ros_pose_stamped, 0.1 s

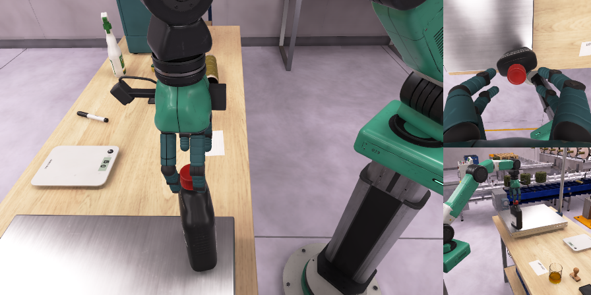R 614 -190 325, 0 0 -100, -73 -68 0, 70, tips 19 -43 147, 18 43 147, -18 43 147, -18 -43 147. Camera 791 68 635, -50 -55 -67, -72 69 -2
pose: {position: {x: 0.6142, y: -0.1902, z: 0.3250}, orientation: {x: 0.918, y: -0.398, z: 0.000, w: 0.001}}
gripper: {position: 0.0705}
thumb: {thumb_x: 0.0186, thumb_y: -0.0430, thumb_z: 0.1467}
index: {index_x: 0.0184, index_y: 0.0434, index_z: 0.1467}
middle: {middle_x: -0.0184, middle_y: 0.0433, middle_z: 0.1466}
ring: {ring_x: -0.0184, ring_y: -0.0431, ring_z: 0.1467}

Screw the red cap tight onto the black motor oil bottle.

pose: {position: {x: 0.5904, y: -0.1825, z: 0.3590}, orientation: {x: 0.918, y: -0.398, z: 0.000, w: 0.001}}
gripper: {position: 0.0702}
thumb: {thumb_x: 0.0189, thumb_y: -0.0436, thumb_z: 0.1461}
index: {index_x: 0.0184, index_y: 0.0435, index_z: 0.1471}
middle: {middle_x: -0.0184, middle_y: 0.0429, middle_z: 0.1467}
ring: {ring_x: -0.0184, ring_y: -0.0430, ring_z: 0.1468}
